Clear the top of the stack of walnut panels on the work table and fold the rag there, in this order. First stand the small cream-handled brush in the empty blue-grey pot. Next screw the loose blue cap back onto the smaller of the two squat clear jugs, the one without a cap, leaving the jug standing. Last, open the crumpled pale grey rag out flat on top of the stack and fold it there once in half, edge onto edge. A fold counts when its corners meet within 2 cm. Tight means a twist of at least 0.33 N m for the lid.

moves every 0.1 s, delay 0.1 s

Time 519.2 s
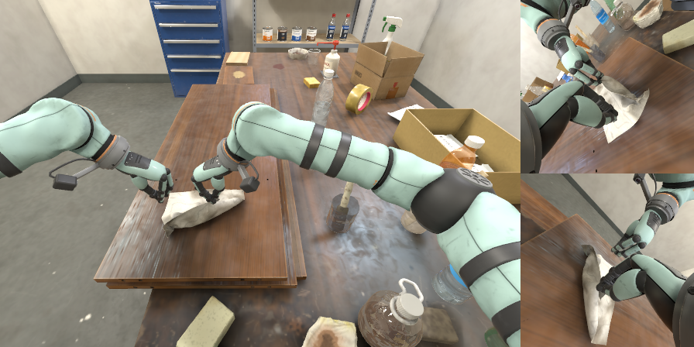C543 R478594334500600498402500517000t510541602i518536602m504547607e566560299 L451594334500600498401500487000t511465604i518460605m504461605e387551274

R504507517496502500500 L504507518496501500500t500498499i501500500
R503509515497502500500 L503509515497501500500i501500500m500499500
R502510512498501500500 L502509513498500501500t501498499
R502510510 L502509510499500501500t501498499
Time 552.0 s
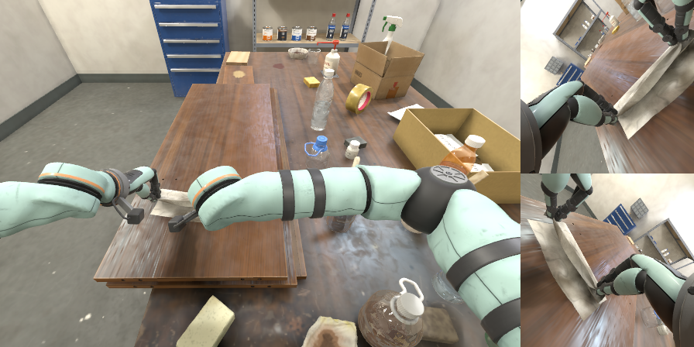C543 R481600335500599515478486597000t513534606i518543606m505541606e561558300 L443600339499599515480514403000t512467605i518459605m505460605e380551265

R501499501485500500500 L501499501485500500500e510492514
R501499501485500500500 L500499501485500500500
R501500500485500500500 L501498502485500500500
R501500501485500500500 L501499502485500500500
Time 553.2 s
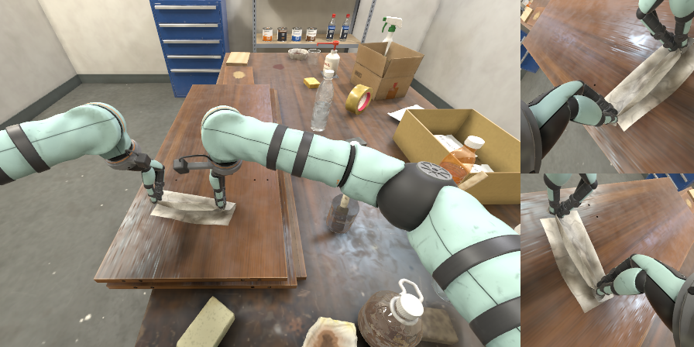C543 R481601335500593462478537590000t513535606i518543606m505541606e554557300 L443601339500593463480464409000t512466605i518459605m505460606e390548277

hold
Lt503476490i498514493
Rt501516494i498491496m499498497 Lt503485494i499507497m499502498
Rt500498498i499506499m499512500 Lt501502498i500492500m499488500
Rt500486499i500515500m499517499 Lt501515499i500483501m499482500
Rt500482499i500517500m499516500 Lt501517499i500481500
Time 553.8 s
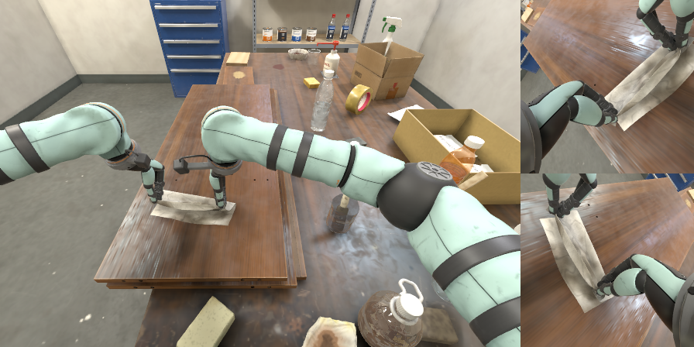C543 R481601336500593463478537590000t512535605i517546606m504546606e554557300 L443601339500593463480464409000t512467604i518456605m504454605e390548277

Rt500483499i500514499m499512499 Lt501516500i500484500m499488500
Rt500491500i500506500m499506500 Lt500507500i500493499
Rt500497500m500502500 Li500498500
hold
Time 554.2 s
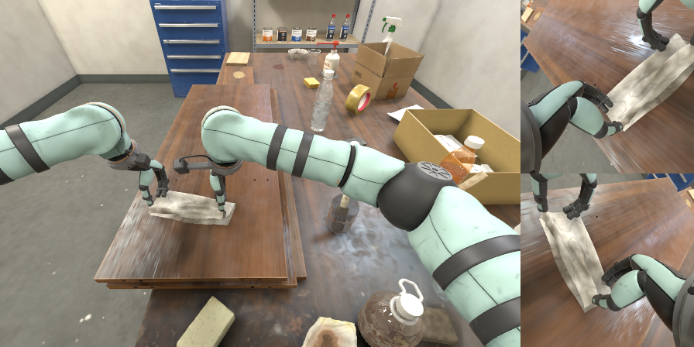C543 R481601336500593463478537590031t513518604i518561605m503561605e554557300 L443601339500593463480464409031t513483604i518439605m503440605e390548277

Lt500499500
hold
R502497499 L500498499
R503497499 L499498499
R504497499 L498497498
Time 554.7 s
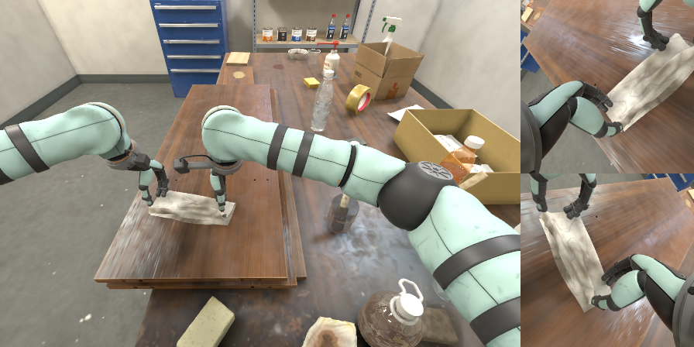C543 R481601336500593463478537590031t513518605i518561606m504561605e555557300 L443601339500593463480464409030t513482604i518439605m503439605e390548277

R504497498 L497497498
R504496498 L497497498
R505496499 L497496498
R504496499 L497496498
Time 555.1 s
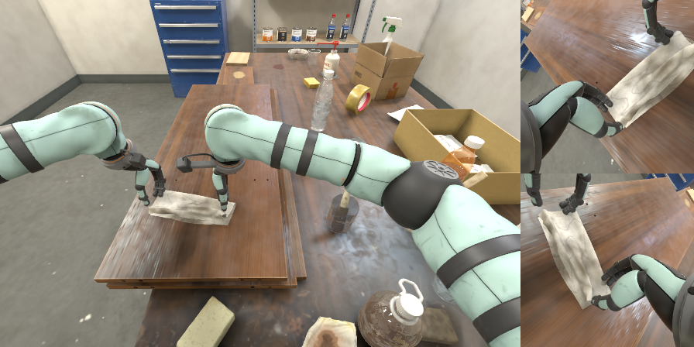C543 R483600336500593463478537591031t513518605i518561606m504560605e557556300 L441600339500593463480464409030t513482604i518439605m503439605e389547276

R503496499 L498496499
R503491499 L498491500
R504485499 L497485500
R503483499 L497483499
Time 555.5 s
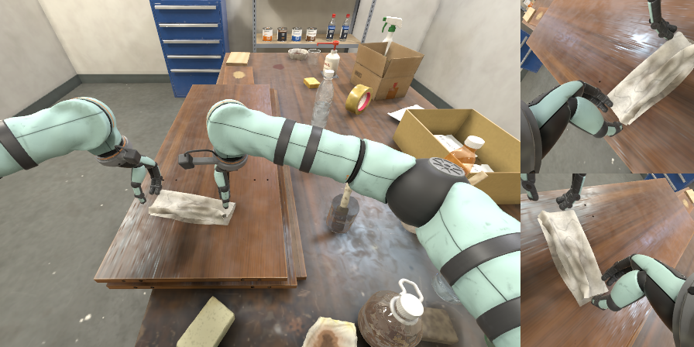C543 R484597336500593463478537591031t513518605i518561606m504560605e558554300 L439597339500593463480464409030t513482604i518439605m503439605e388546275

R502483498 L498484499
R502489498 L500490499
L501496499
hold
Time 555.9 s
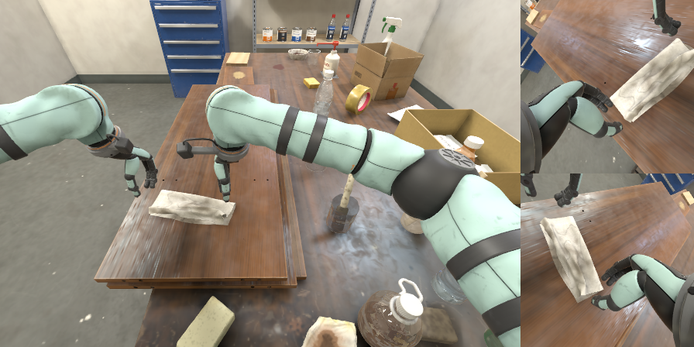C543 R484593336500593463478537590031t513518605i518561606m504560605e558552300 L439593339500593463480464409030t513482604i518439605m503439605e388544275

hold
R500500497503503500500t500504500i500495500m500497500 L499496498501500500500
R500501496507506499500i500497500m500499500 L496493498502501500500
R500502495510509498500t500510498i500493498m500497499 L494491497503501500500
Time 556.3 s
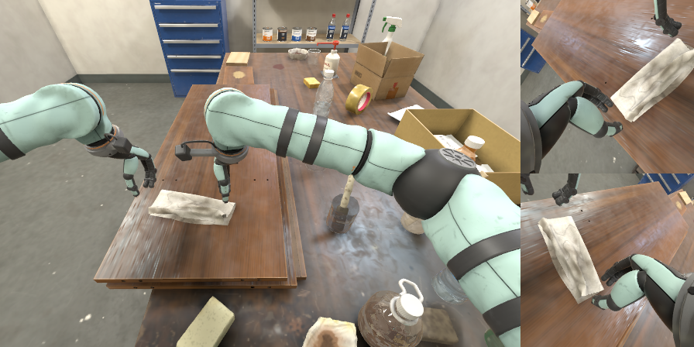C543 R484593335499594467483532593026t513520605i518558606m504559605e558551300 L437592339500593464479465409030t513482604i518439605m503439605e387543274

R499504493511511498500t500502500i500497500m500499500 L493489496503502499500
R499504493511511498500t500507498i500494498m500497499 L492489497503502499500
R499505493512511498500t500498501i500501501m500499501 L492490497504502500500
R499505493512511498500t500503500i500498500m500499500 L493489497504502500500
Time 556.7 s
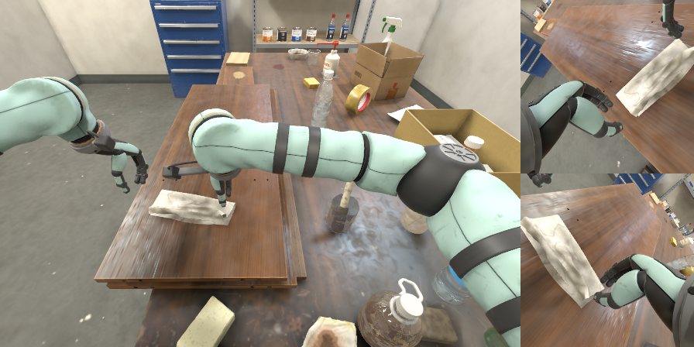C543 R483596333498599485500515599016t513526604i518553604m504557605e558549300 L434588338500595469476470408030t513482604i518439605m503439605e384542270

R499505493511511498500t500497501i500503501 L493489497504502499500
R499508494509509499500 L492489497503502499500
R500511496507506499500 L492489497503502500500
R501512498504503499500 L493490497504502500500
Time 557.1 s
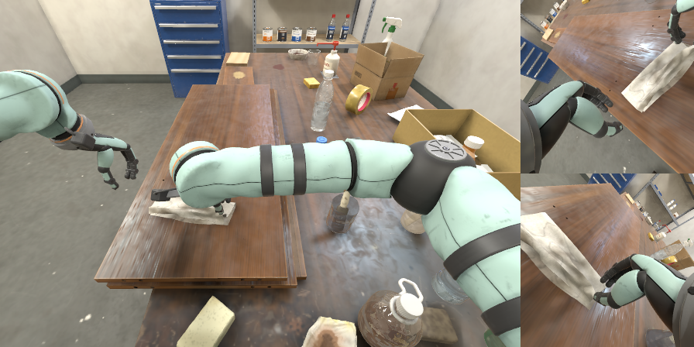C543 R483601332500600499514501599020t513523604i518556605m504556605e554549300 L430584338500597475473476407030t513482604i518439605m503439605e382540266

R501511498 L493490497504502500500
R501509498 L494491497503502500500
R501506499 L496492497502502499500
R501502499 L498495498
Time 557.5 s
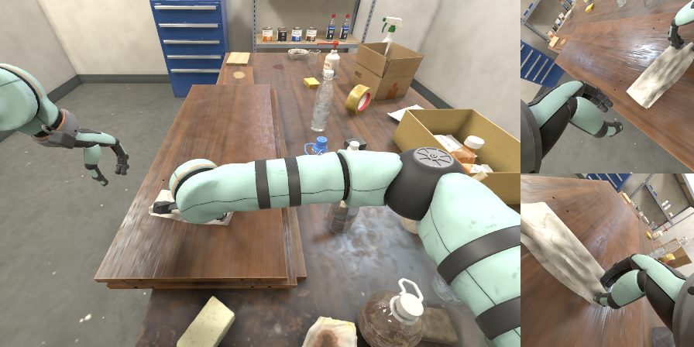C543 R482605332500600500515500599020t513523604i518556606m504556605e553552300 L427581337500598479470480407030t513482604i518439605m503439605e379539262

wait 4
R501499499
R501500499
hold
R501500499
Rt500499500
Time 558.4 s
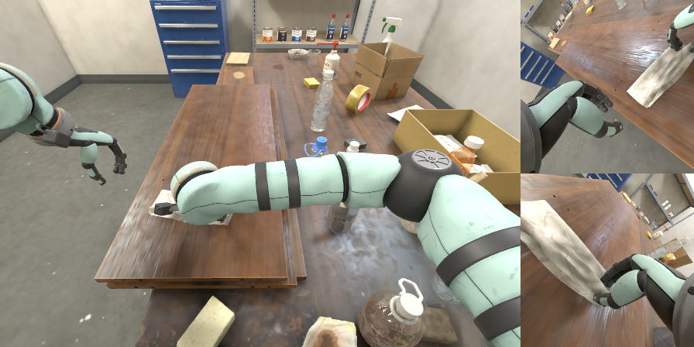C543 R482606332500600500515500599021t513523604i518556605m504556605e553552300 L427581337500598479470480407030t513482604i518439605m503439605e379539262

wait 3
R501500499t500493500i500507500m500505500
R501500500501500500500t500486500i500514500m500511501
R501500501502500500500t500485499i500516499m500510500
R501500502t500486499i500514499m500507500
R501500502t500490499i500507499m500504500
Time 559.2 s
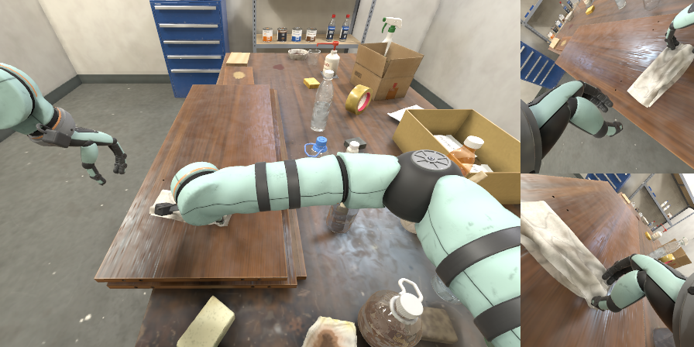C543 R482606333500600502515498599042t513512604i518569605m504565605e553552300 L427581337500598479470480407030t513482604i518439605m503439605e379539262

R502500502t500493500i500498500m500503500
R502500502t500504501i500494501m500499500
R501500502t501515500i500489500m500496500
R501500501t501523498i500487499m500493499
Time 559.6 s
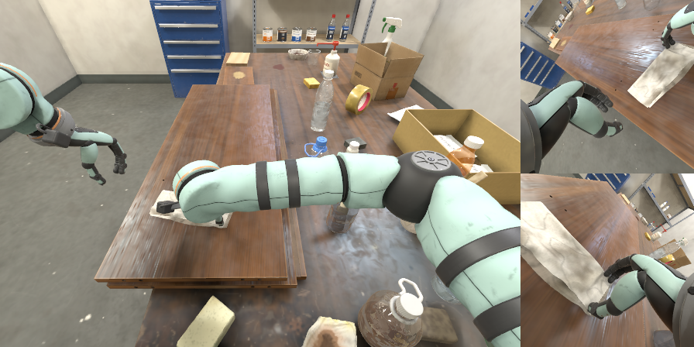C543 R483606334500600502514498599048t513507604i518569605m504567605e554553300 L427581337500598479470480407030t513482604i518439605m503439605e379539262

Rt502522497i500488499m500493499
Rt501512498m500494499
R501500499t500503500m500495500
Rt499497501i500499500
